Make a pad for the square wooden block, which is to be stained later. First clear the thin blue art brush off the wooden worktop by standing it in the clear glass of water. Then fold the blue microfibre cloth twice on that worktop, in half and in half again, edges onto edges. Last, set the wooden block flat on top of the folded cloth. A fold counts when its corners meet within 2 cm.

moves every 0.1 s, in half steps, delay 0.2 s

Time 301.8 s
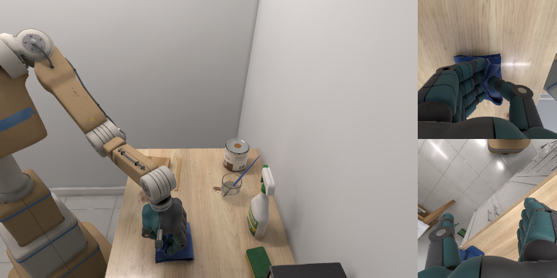C539 R403662263500600500565500576157t500404681i543593684m514593684r486593684l457593684e337621306 L476696364503600500400503493001t500513676i543486682m514486682r486486682l457486682e416642423

hold
L500492503
L503486503
L507480502
L508478503
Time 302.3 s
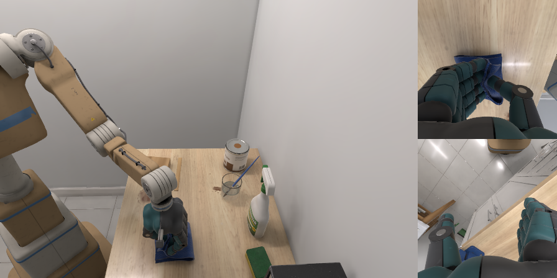C539 R403662263500600500565500576157t500404681i543593684m514593684r486593684l457593684e337622306 L477695364503600500400503493001t500513676i543486682m514486682r486486682l457486682e417641423

L511480504
L510484502
L508490503
L505496503
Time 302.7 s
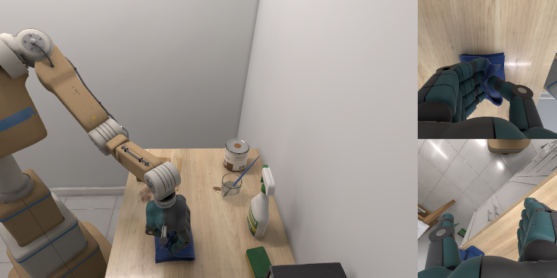C539 R403662263500600500565500576157t500404681i543593684m514593684r486593684l457593684e337622306 L480692364503600500400503493001t500513676i543486682m514486682r486486682l457486682e419639423

L503504503
L498508501
L494510502
L493508501
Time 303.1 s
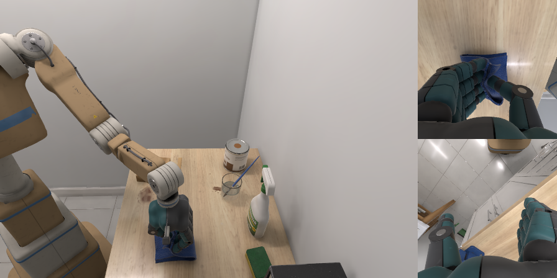C539 R403662263500600500565500576157t500404681i543593684m514593684r486593684l457593684e336622306 L481692365503600500400503493001t500513676i543486682m514486682r486486682l457486682e420638423

L493504501
hold
hold
hold
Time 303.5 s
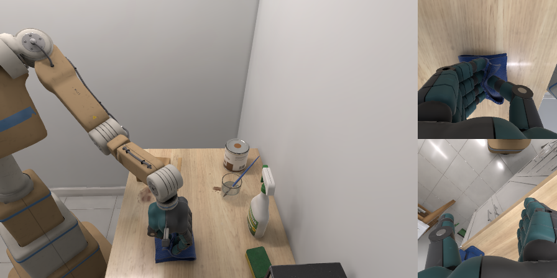C539 R403662263500600500565500576157t500404681i543593684m514593684r486593684l457593684e336622306 L480694364503600500400503493001t500513676i543486682m514486682r486486682l457486682e420638423

L491496502
L487496501
L484500500
L484502500
L486506502
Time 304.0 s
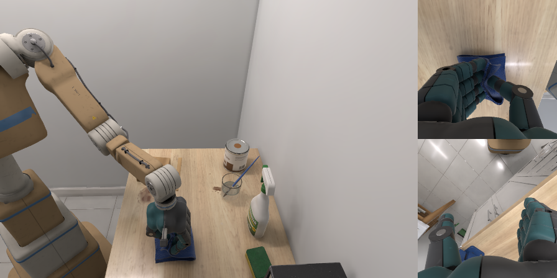C539 R403662263500600500565500576157t500404681i543593684m514593684r486593684l457593684e337622306 L479695364503600500400503493001t500513676i543486682m514486682r486486682l457486682e419639423

L489510502
L491516502
L494518502
L497516503
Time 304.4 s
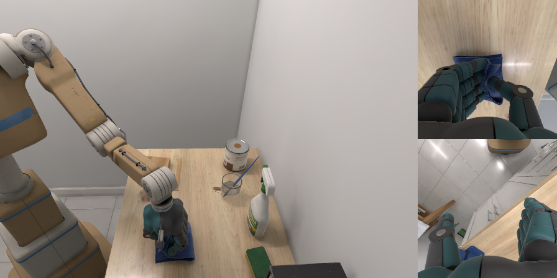C539 R403662263500600500565500576157t500404681i543593684m514593684r486593684l457593684e337622306 L477696364503600500400503493001t500513676i543486682m514486682r486486682l457486682e417641423

L497512503
L498508501l500505499
L497504503
L497500503
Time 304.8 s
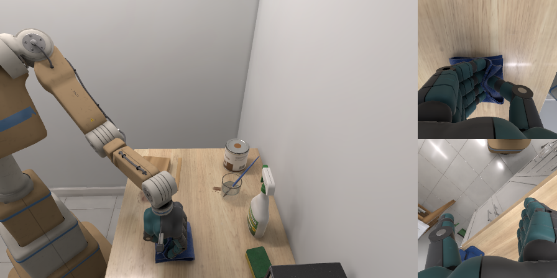C539 R403662263500600500565500576157t500404681i543593684m514593684r486593684l457593684e337621306 L477701364503600500400503493001t500513676i543486682m514486682r486486682l457486682e416642423

Lt500488495
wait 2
L501490502
L504480502
L505472503
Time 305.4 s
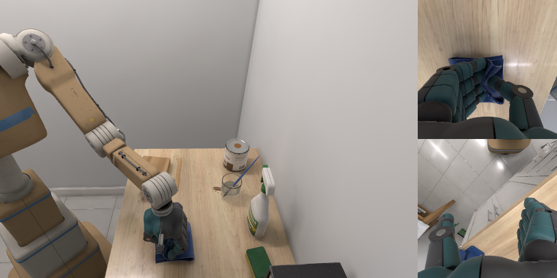C539 R403662263500600500565500576157t500404681i543593684m514593684r486593684l457593684e337621306 L477702364503600500400503493001t500513677i543486682m514486682r486486682l457486682e416642423

L505470503
L508468503
L508466503
L510470502
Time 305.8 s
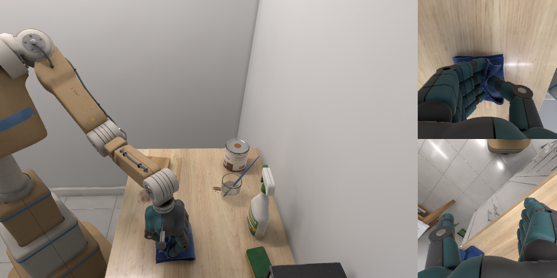C539 R403662263500600500565500576157t500404681i543593684m514593684r486593684l457593684e337621306 L478697364503600500400503493001t500513677i543486682m514486682r486486682l457486682e417641423

L508476501
L504490502
L500500503
L495508504
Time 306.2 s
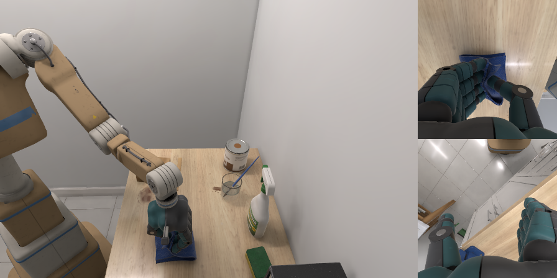C539 R403662263500600500565500576157t500404681i543593684m514593684r486593684l457593684e337622306 L481692364503600500400503493001t500513677i543486682m514486682r486486682l457486682e420638423

L491512502
L487512501
L487510501
L487510501
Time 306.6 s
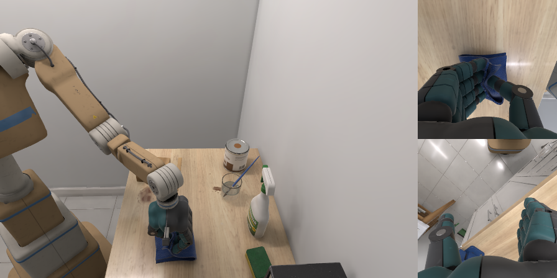C539 R403662263500600500565500576157t500404681i543593684m514593684r486593684l457593684e336622306 L481693365503600500400503493001t500513677i543486682m514486682r486486682l457486682e420638423

L489512502
L490514501
L494514502
L497514503
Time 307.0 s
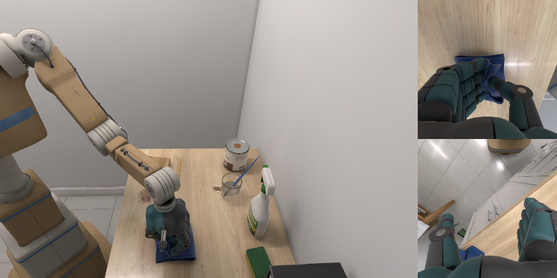C539 R403662263500600500565500576157t500404681i543593684m514593684r486593684l457593684e337622306 L478697364503600500400503493001t500513677i543486682m514486682r486486682l457486682e418640423

L497512503
L497508503
L497504503
L497502503
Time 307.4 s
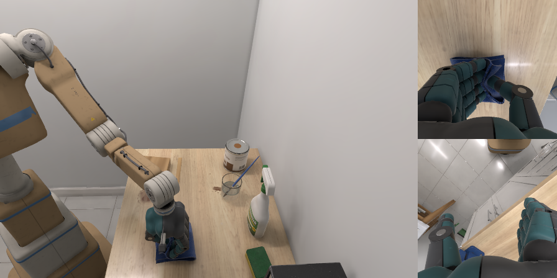C539 R403662263500600500565500576157t500404681i543593684m514593684r486593684l457593684e337622306 L478701364503600500400503493001t500513677i543486682m514486682r486486682l457486682e417641423

hold
hold
hold
L490498501t500490496i500505499m500505499r500505499
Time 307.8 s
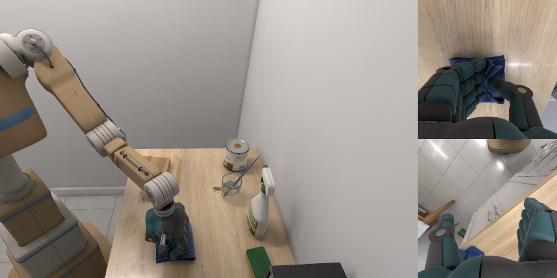C539 R403662263500600500565500576157t500404681i543593684m514593684r486593684l457593684e337622306 L478702364503600500400503493001t500513677i543486682m514486682r486486682l457486682e417641423

L483498502t500498500i500501500m500501500r500501500l500501500
L483498502t500509503i500494501m500494501r500494501l500494501
L484498500t500510503i500494501m500494501r500494501l500494501
L486498502t500516503i500490501m500490501r500490501l500490501
L487498501t500510502i500494501m500494501r500494501l500494501
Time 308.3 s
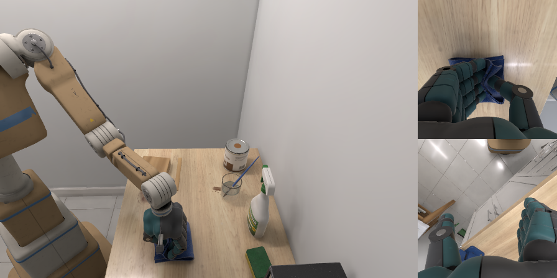C539 R403662263500600500565500576157t500404681i543593684m514593684r486593684l457593684e337621306 L476702364503600500400503493005t500514677i543484683m514484683r486484683l457484683e415643423

L487500501t500510501i500490500m500490500r500490500l500490500
L489500502t500504500i500494500m500494500r500494500l500494500
L489498502t500507500i500489500m500489500r500489500l500489500
L490498501t500504500i500493500m500493500r500493500l500493500
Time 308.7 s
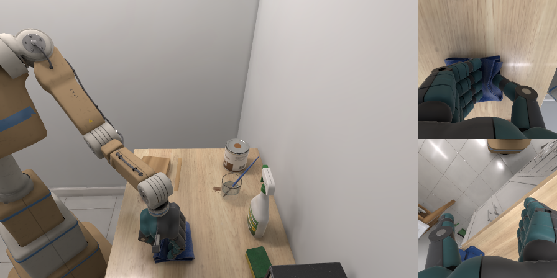C539 R403662263500600500565500576157t500404681i543593684m514593684r486593684l457593684e337621306 L474702364503600500400503493026t500527680i543475683m514475683r486475683l457475683e414644423

L490498501t500507500i500490500m500490500r500490500l500490500
L491498502t500505500
L491498502t500507500i500492500m500492500r500492500l500492500
L491498502i500494500m500494500r500494500l500494500
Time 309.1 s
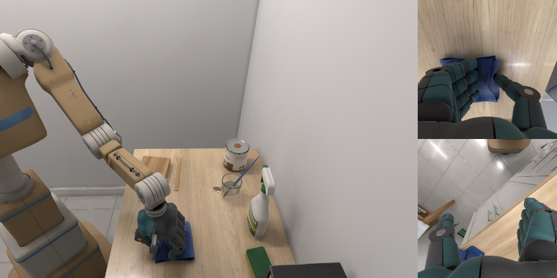C539 R403662263500600500565500576157t500404681i543593684m514593684r486593684l457593684e337621306 L472702364503600500400503493041t500532680i543465683m514465683r486465683l457465683e412645424

L491498502t500506500i500494500m500494500r500494500l500494500
L491498502t500506500i500495500m500495500r500495500l500495500
L491496502t500506500i500495500m500495500r500495500l500495500
L493492501t500506500i500495500m500495500r500495500l500495500
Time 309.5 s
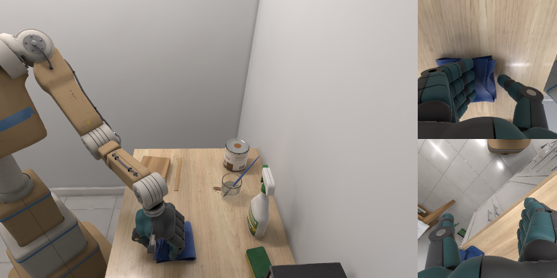C539 R403662263500600500565500576157t500404681i543593684m514593684r486593684l457593684e337621306 L471702364503600500400503493055t500539680i543458683m514458683r486458683l457458683e411646424

L496486501t500505500i500499500m500495500r500495500l500495500
L496478501t500506500r500495500l500495500
L499468498t500505500m500500501r500500501l500499500
L502464493t500505500i500501500
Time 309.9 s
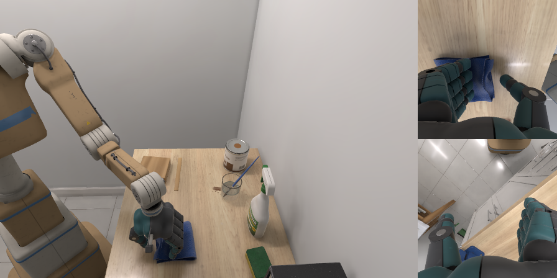C539 R403662263500600500565500576157t500404681i543593684m514593684r486593684l457593684e337621306 L469701364503600500400503493066t500544680i543453683m514453683r486453683l457453683e411646424

L505466490t500505500i500500501m500499500r500499500
L506472492i500499500m500499500r500499500l500499500
L505482496
hold
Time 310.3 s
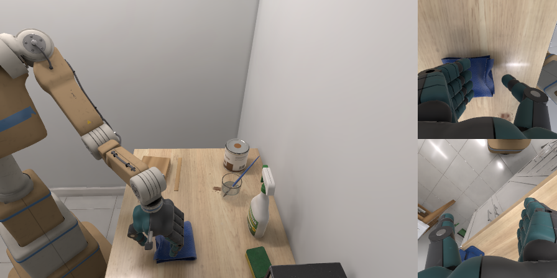C539 R403662263500600500565500576157t500404681i543593684m514593684r486593684l457593684e337621306 L470695362503600500400503493071t500549680i543452683m514452683r486452683l457452683e413644422

hold
L497506505500500500500t500497500i500503500m500503500r500503500l500503500
L498516510t500491500i500508500m500508500r500508500l500508500
L498520513500500503500t500488500i500512500m500512500r500512500l500512500
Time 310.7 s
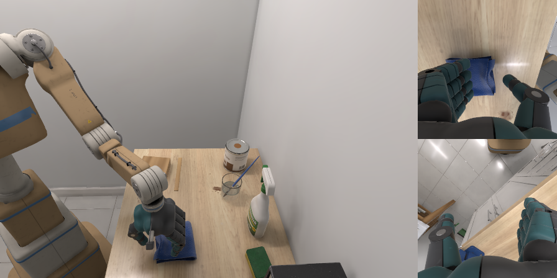C539 R403662263500600500565500576157t500404681i543593684m514593684r486593684l457593684e337622306 L471693361503600500400503493074t500551680i543451683m514451683r486451683l457451683e414643422

L499520514t500488500i500512500m500512500r500512500l500512500
L499518511t500497500i500501500m500501500r500501500l500501500
L497514505t500490498i500504499m500504499r500504499l500504499
L498510501t500496500i500504500m500504500r500504500l500504500
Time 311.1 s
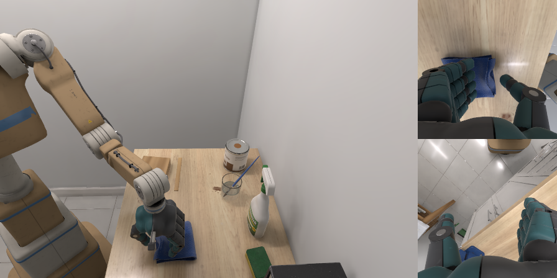C539 R403662263500600500565500576157t500404681i543593684m514593684r486593684l457593684e337622306 L471697363502600500400502493055t500542680i543462684m514462684r486462684l457462684e413644423

L497510500t500493499i500504500m500504500r500504500l500504500
L498506501t500499500i500501500m500501500r500501500l500501500
L497504503t500497500i500501500m500501500r500501500l500501500
L500502503t500491498i500504499m500504499r500504499l500504499
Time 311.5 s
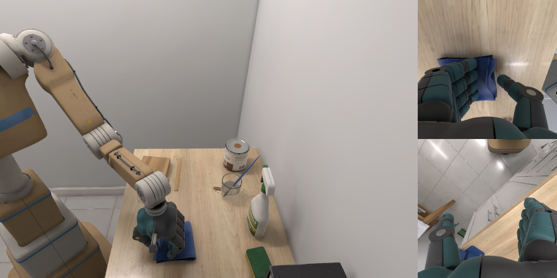C539 R403662263500600500565500576157t500404681i543593684m514593684r486593684l457593684e337621306 L471701364501600500400502493045t500536680i543466683m514466683r486466683l457466683e413644423

L501500502t500496500i500504500m500504500r500504500l500504500
L503498503t500498501i500504501m500504501r500504501l500504501
L503498503t500498502i500503501m500503501r500503501l500503501
L503498503t500498501i500504500m500504500r500504500l500504500
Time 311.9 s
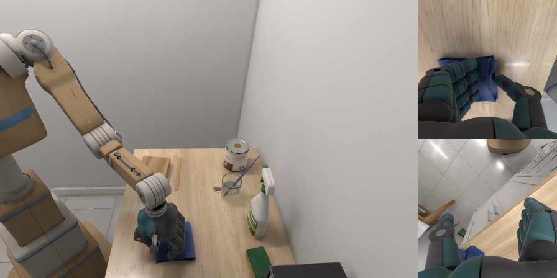C539 R403662263500600500565500576157t500404681i543593684m514593684r486593684l457593684e337621306 L472702364502600500400502493037t500531679i543468683m514468683r486468683l457468683e413644423

L503498503500500503500t500496499i500502499m500502499r500502499l500502499
L503498503t500489497i500505499m500505499r500505499l500505499
L503498503t500497500i500504500m500504500r500504500l500504500
Lt500495499i500502500m500502500r500502500l500502500
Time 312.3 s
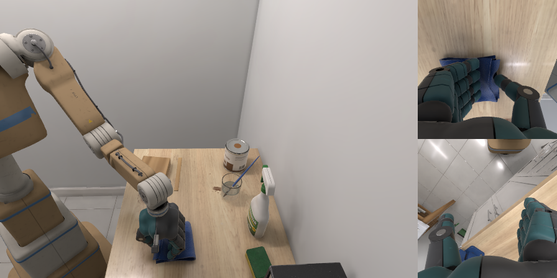C539 R403662263500600500565500576157t500404681i543593684m514593684r486593684l457593684e337621306 L473702364502600500400502493033t500530680i543472683m514472683r486472683l457472683e414643423

Lt500488496i500505499m500505499r500505499l500505499
L497498503t500481493i500508498m500508498r500508498l500508498
Li500508498m500508498r500508498l500508498
L500498503t500488496i500506499m500506499r500506499l500506499
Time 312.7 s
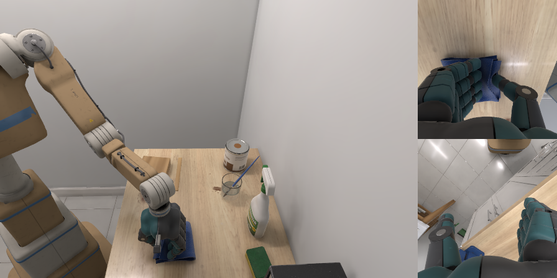C539 R403662263500600500565500576157t500404681i543593684m514593684r486593684l457593684e337621306 L474702364501600500400501493021t500523679i543476683m514476683r486476683l457476683e415643423

Lt500492497i500505499m500505499r500505499l500505499
Lt500494498
Lt500496500i500503500m500503500r500503500l500503500
Lt500498500i500502500m500502500r500502500l500502500
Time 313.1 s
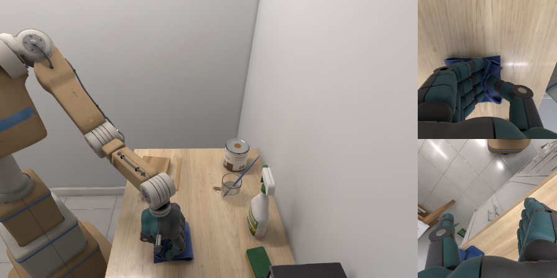C539 R403662263500600500565500576157t500404681i543593684m514593684r486593684l457593684e337621306 L474702364501600500400501493003t500511675i543483682m514483682r486483682l457483682e415643423

Lt500499501
Lt500501501i500501500m500501500r500501500l500501500
Lt500504503i500500501m500500501r500500501l500500501
L498494501t500505503
L498490501
L497484503
L497480503t500502501
L498478501t500502501
